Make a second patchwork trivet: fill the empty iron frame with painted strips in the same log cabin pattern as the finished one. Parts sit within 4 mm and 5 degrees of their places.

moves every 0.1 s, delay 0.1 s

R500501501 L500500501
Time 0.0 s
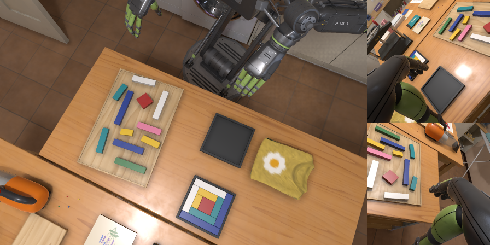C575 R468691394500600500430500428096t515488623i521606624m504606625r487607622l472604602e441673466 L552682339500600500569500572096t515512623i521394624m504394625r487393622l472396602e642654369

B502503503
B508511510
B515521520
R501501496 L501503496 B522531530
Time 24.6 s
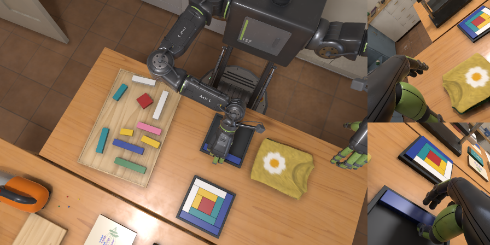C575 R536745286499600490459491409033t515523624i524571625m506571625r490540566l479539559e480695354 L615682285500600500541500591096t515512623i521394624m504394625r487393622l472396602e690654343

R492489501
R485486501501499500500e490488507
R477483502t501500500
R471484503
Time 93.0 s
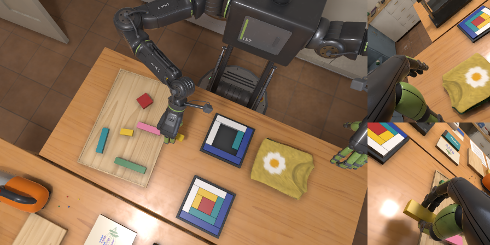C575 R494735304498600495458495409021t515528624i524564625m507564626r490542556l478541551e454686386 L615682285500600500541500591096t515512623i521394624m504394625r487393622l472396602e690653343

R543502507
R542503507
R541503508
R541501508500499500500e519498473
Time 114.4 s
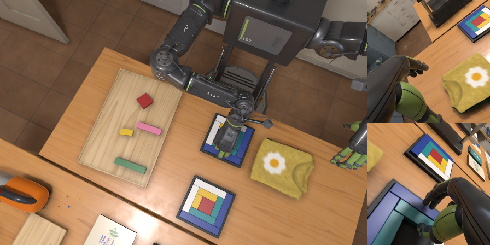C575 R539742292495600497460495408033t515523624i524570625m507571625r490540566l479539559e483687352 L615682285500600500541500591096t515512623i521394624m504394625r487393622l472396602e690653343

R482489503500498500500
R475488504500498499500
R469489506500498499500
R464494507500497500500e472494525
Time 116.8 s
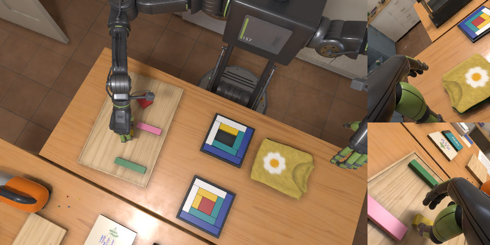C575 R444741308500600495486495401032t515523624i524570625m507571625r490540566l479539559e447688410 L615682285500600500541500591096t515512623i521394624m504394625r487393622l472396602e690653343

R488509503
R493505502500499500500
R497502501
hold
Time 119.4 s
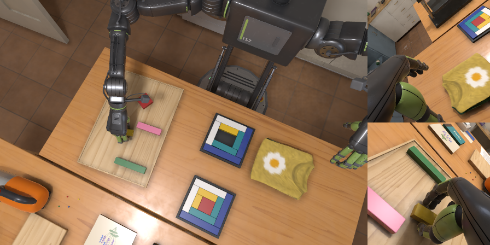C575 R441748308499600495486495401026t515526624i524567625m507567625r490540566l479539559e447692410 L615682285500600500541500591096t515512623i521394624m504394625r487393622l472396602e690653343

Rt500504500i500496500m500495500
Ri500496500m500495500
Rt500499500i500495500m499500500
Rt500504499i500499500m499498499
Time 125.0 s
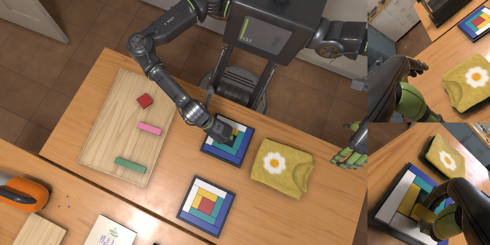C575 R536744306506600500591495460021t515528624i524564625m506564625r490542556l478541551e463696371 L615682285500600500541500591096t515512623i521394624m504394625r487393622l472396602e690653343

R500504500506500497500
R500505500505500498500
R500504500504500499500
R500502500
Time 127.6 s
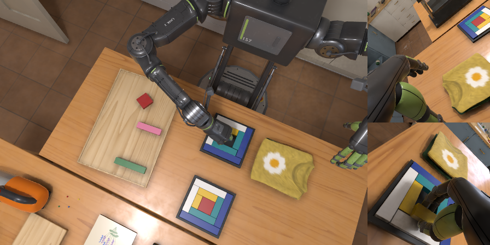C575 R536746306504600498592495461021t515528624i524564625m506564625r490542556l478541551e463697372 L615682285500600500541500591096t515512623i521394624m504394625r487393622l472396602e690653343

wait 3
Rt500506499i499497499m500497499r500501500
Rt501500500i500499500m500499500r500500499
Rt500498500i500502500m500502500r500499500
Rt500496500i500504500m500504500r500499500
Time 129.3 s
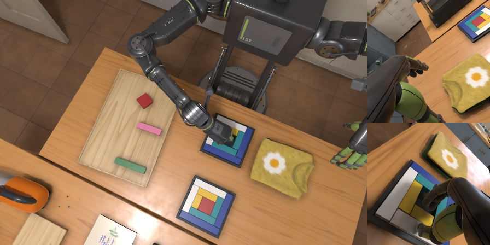C575 R535744306504600498592495461034t515521624i524570626m506570626r490542557l478541551e463696372 L615682285500600500541500591096t515512623i521394624m504394625r487393622l472396602e690653343

R498491502t500501500m500501499l500499503
R493492505500501500500i500502500m500502500r500499506l501499506
R485490508500503500500i500501500m500501500e490492513
R478488511500504500500t500498500i500502500m500502500r500500504l500499504
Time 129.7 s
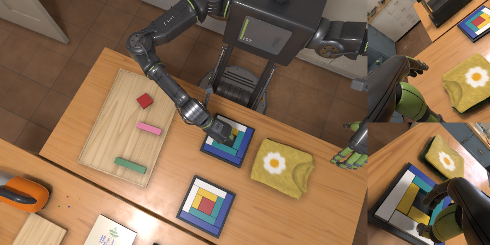C575 R533741307504600498591495459034t515522624i524572626m506572626r490540562l479539557e460694374 L615682285500600500541500591096t515512623i521394624m504394625r487393622l472396602e690653343

R471490514500505500500r500500502l500500502
R465493515500506500500t500497500i500502500m500503500r500500502
R464497517500507500500m500502500
R465499518500507500500t500497500i500503500m500503500e486497533
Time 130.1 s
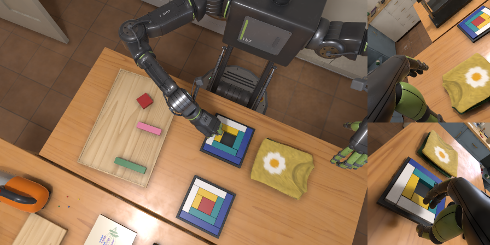C575 R520736312504600497587495452039t515520624i524574626m506574626r490540566l479539559e453692387 L615682285500600500541500591096t515512623i521394624m504394625r487393622l472396602e690654343

R464500519500506500500
R463500519500506500500t500497500i500503500m500502500
R464501519501507500500
R464501519501507500500t500497500i500502500m500502500
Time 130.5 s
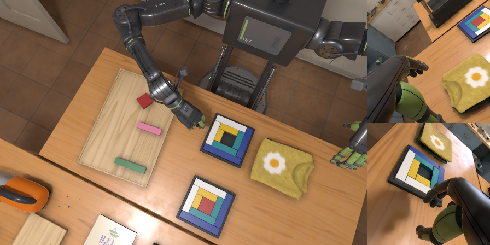C575 R504736320504600496582495443045t515517624i524577626m506577626r490540566l479539560e448692402 L615682285500600500541500591096t515512623i521394624m504394625r487393622l472396602e690654343

R464501519500507500500t500498500m500502500
R464500519500507500500t500497500i500503500m500503500e496496533
R463499519500507500500t500498500
R463500518500507500500t500497500i500503500m500503500
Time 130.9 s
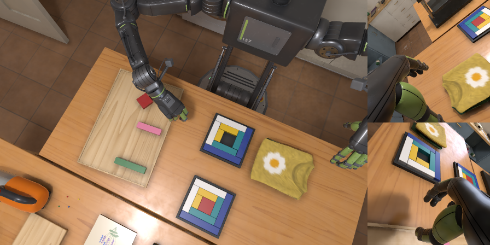C575 R488736328504600496575495435050t515514624i524579626m506579626r490540566l479539560e446691417 L615683285500600500541500591096t515512623i521394624m504394625r487393622l472396602e690654344

R463502518501506500500t500498500
R464506518501506500500t500497500i500502500m500502500
R464509518500507500500t500498500e503497525
R464512519500507500500t500498500i500502500m500502500
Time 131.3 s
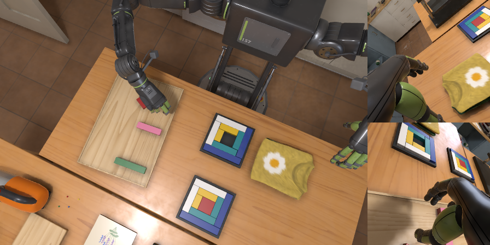C575 R472737336504600496569495427056t515511624i524582626m506582626r490540566l479539560e447691429 L615682285500600500541500591096t515512623i521394624m504394625r487393622l472396602e690654343

R469512516500506500500
R476512513500504500500
R484509509500503501500
R490507506
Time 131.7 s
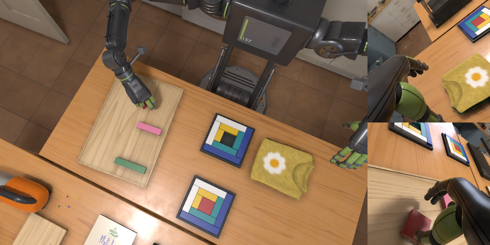C575 R459742342504600495563494422058t515510624i524583626m506583626r490540566l479539560e448691435 L615682285500600500541500591096t515512623i521394624m504394625r487393622l472396602e690654343

R496504503
hold
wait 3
R501500499
hold
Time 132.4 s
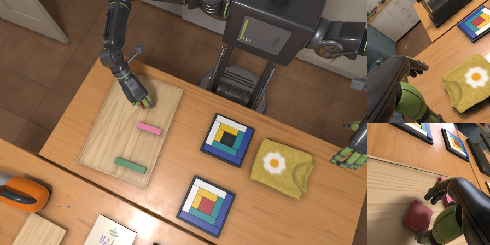C575 R457743343503600496562495422058t515510624i524583626m506584626r490540566l479539560e448691436 L615682285500600500541500591096t515512623i521394624m504394625r487393622l472396602e690653343

hold
R501501500
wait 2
R501503500501500500500
R501506500502500501500
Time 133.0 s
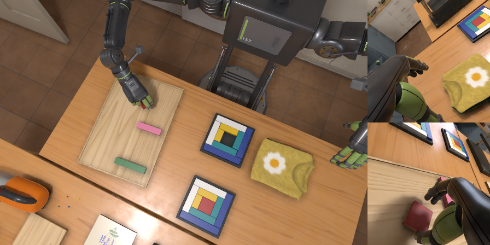C575 R458744343503600497562496422058t515510624i524583626m506584626r490540566l479539560e448691435 L615682285500600500541500591096t515512623i521394624m504394625r487393622l472396602e690653343

R501509500
R501510500
R501509501
R500508501
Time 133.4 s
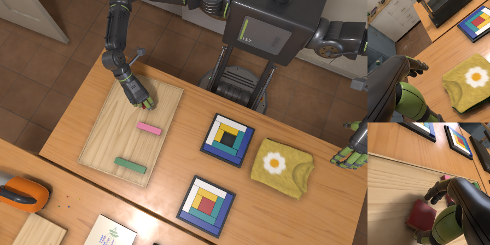C575 R458747343502600497562497422058t515510624i524583626m506584626r490540566l479539560e448692435 L615682285500600500541500591096t515512623i521394624m504394625r487393622l472396602e690653343

R500506500
R500504500
R500502500
hold
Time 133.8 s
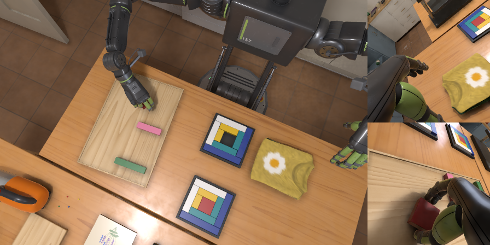C575 R458749343502600497562497422058t515510624i524583626m506584626r490540566l479539560e448692434 L615682285500600500541500591096t515512623i521394624m504394625r487393622l472396602e690653343

Rt500505500i500495500m500495500
hold
Rt500505500i500495500m500495500
Rt500504500i500495500m500495500
Rt500499500i500498500m500495500
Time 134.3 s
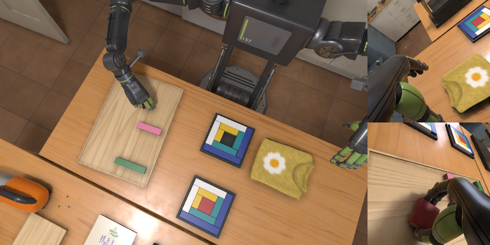C575 R458749343502600497562497422049t515513625i524577626m506577626r490540566l479539560e448692434 L615682285500600500541500591096t515512623i521394624m504394625r487393622l472396602e690653343

Rt500503500m500499500
Rt501509499i499497499m500498499r500501498l500500498
Rt501514498i499495499m500496498r500500497
Rr500500497l501500497
Ri499493499m500493498r500500497
R500498500r500500497l501501498
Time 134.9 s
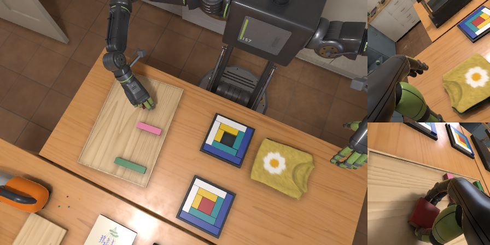C575 R458749343502600497562497422047t515516624i524578625m507578625r490540563l479539557e448692434 L615682285500600500541500591096t515512623i521394624m504394625r487393622l472396602e690653343

R500494499r500500497l500500498
R500490499
R501487500m499494499r500500497l500500498
R503485499500499500500
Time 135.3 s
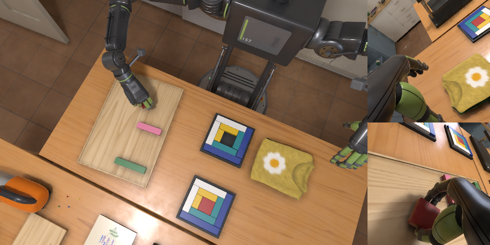C575 R458745343502600497562497422047t515515624i523577625m507577625r490540560l479539555e448691435 L615682285500600500541500591096t515512623i521394624m504394625r487393622l472396602e690653343

R507484496r500501497l500501498
R514484492500498500500
R520487489501496500500
R527491486500495500500t500512499r499501499l500501499
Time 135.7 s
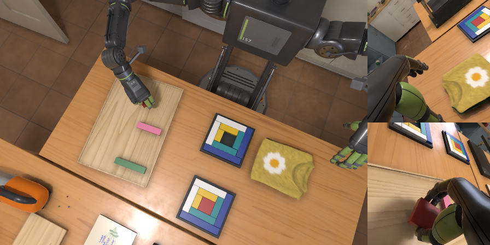C575 R462738340502600498564497423047t515515624i523577625m506577625r490541557l479541552e447691431 L615682285500600500541500591096t515512623i521394624m504394625r487393622l472396602e690653343

R532494484500495500500
R535497483500494500500e497498478
R538498483500494500500r500502499
R538499482500494500500
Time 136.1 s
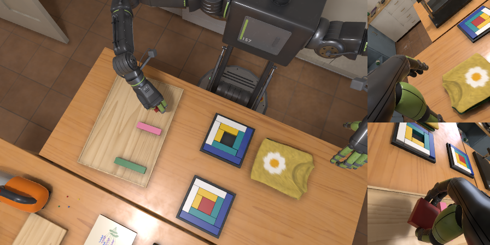C575 R477736333502600498570497429047t515515624i523577625m506577625r490542556l478541551e446691422 L615682285500600500541500591096t515512623i521394624m504394625r487393622l472396602e690654343

R538500482500494500500
R537501481499494500500
R536501481499494500500e503499467
R536500481500494500500
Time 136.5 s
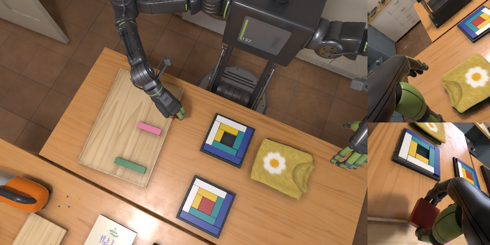C575 R493736325502600498577497436047t515515624i523577625m506577625r490543556l478541551e447691408 L615682285500600500541500591096t515512623i521394624m504394625r487393622l472396602e690654343

R536498481500494499500
R537499481500494499500
R537501483500494500500
R538502483499494500500e512498466
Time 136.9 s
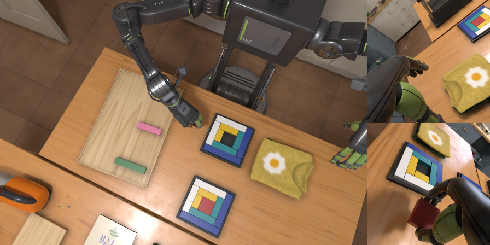C575 R509735317502600499582497443047t515515624i523577625m506577625r490543556l478541551e451692392 L615682285500600500541500591096t515512623i521394624m504394625r487393622l472396602e690654343

R538503482499494500500
R539503481499494500500
R539505482500495500500
R538505482500495500500t499513498i500494499e521501466
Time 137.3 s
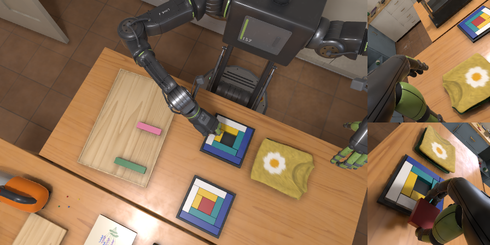C575 R529737308502600499587498452047t515515624i523577625m506577625r490543556l478541551e459692377 L615682285500600500541500591096t515512623i521394624m504394625r487393622l472396602e690653343

R536508483500494500500
R531510487499495500500
R524511491499497499500
R515511494499498499500
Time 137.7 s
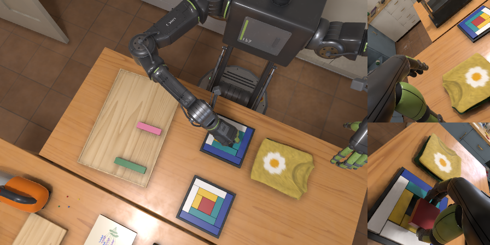C575 R543741302502600499591497458047t513515624i524577625m506577625r490543556l478541551e467694365 L615682285500600500541500591096t515512623i521394624m504394625r487393622l472396602e690654343

R509509497t502512499
R504507499500499500500
R501505500
hold
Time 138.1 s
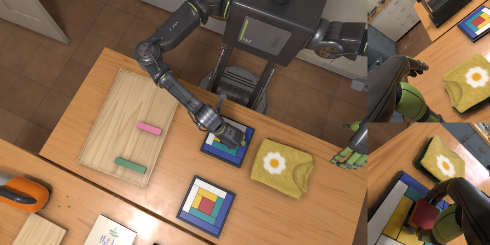C575 R545744301503600499591497459047t514515624i524577625m506577625r490543556l478541551e470696363 L615682285500600500541500591096t515512623i521394624m504394625r487393622l472396602e690654343

hold
hold
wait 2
R499500502
hold
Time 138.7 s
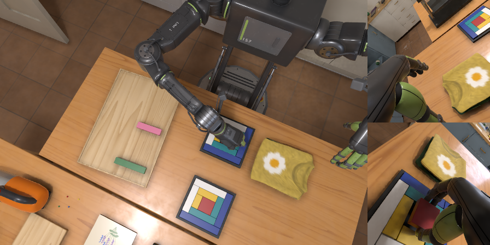C575 R545744301503600499591497459047t514515624i524577625m506577625r490543556l478541551e469696364 L615682285500600500541500591096t515512623i521394624m504394625r487393622l472396602e690654343

R499500501
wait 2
R499501501
R499502502
R499502502
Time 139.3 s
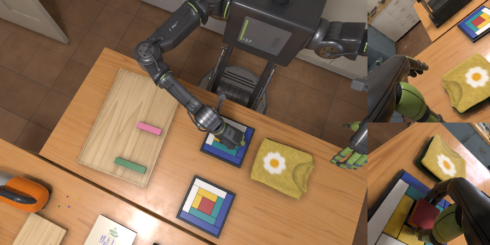C575 R545744301503600499591497459047t514515624i524577625m506577625r490543556l478541551e469696364 L615682285500600500541500591096t515512623i521394624m504394625r487393622l472396602e690654343

R499502501
R500503501
R500503501
R499503501
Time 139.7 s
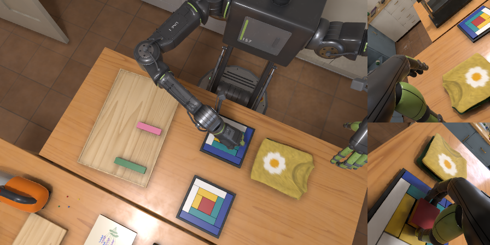C575 R545745301503600499591497459047t514515624i524577625m506577625r490543556l478541551e469697364 L615682285500600500541500591096t515512623i521394624m504394625r487393622l472396602e690654343

hold
R499502501
R500502501
R500502501
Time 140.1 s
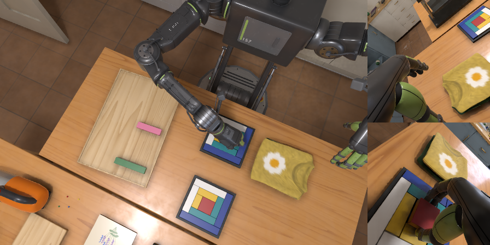C575 R544746302503600499591497459047t514515624i524577625m506577625r490543556l478541551e469697364 L615682285500600500541500591096t515512623i521394624m504394625r487393622l472396602e690654343

Re500497500
hold
hold
hold
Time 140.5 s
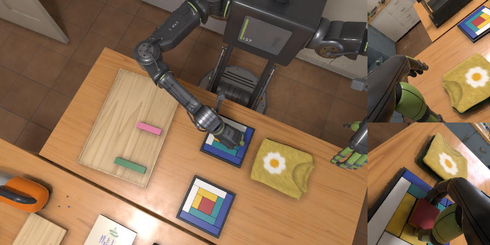C575 R544746301503600499591497459047t514515624i524577625m506577625r490543556l478541551e469696364 L615682285500600500541500591096t515512623i521394624m504394625r487393622l472396602e690653343

hold
R501501501
hold
R501501502
R501502501
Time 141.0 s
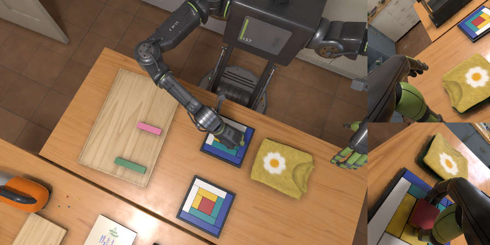C575 R545746302503600499591497459047t514515624i524577625m506577625r490543556l478541551e469696364 L615682285500600500541500591096t515512623i521394624m504394625r487393622l472396602e690653343

R500502501
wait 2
Rt502510499i500496500m500496499
Rt500503500i500499500m500499500
Rt500499500i500501500m500501500
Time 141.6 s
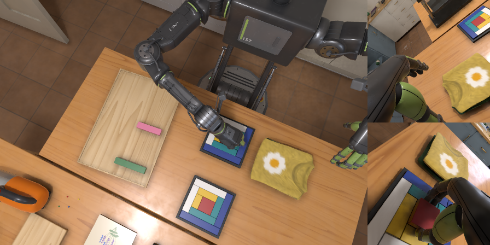C575 R545746302502600499591497459047t514515624i524577625m506577625r490543556l478541551e469696364 L615682285500600500541500591096t515512623i521394624m504394625r487393622l472396602e690653343

Rt500497500i500503500m500503500
Rt500495500i500505500m500505500
Rt501494500i500506500m500506500r500498504l500499502
Rt501494500i500504500m500504500l500498505
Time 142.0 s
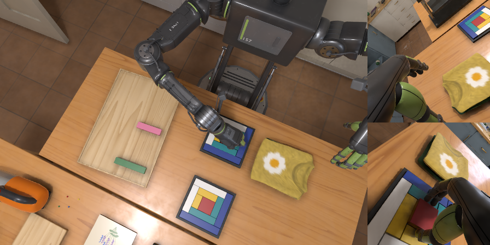C575 R545746302502600499591497459056t514511624i524582625m506583625r490543557l478541552e469696364 L615682285500600500541500591096t515512623i521394624m504394625r487393622l472396602e690653343

Rt501495500r500498507l500499504
Rt501496500r500500504
Rr500500504l500500502
Rt501498500r500500502
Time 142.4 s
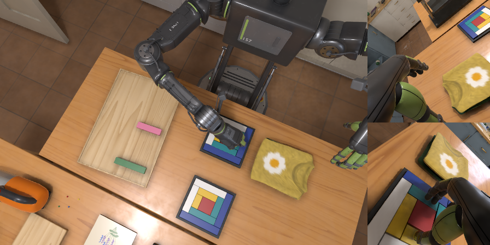C575 R545746302502600499591497459061t515508624i524584625m506584625r490541563l478540556e469696364 L615682285500600500541500591096t515512623i521394624m504394625r487393622l472396602e690653343

Rt501499500r500500502
Rt501500500r500500502l501500502
R500501501
R500499501t501501500r500499501
R500497502l500499501
R500491501t500502500
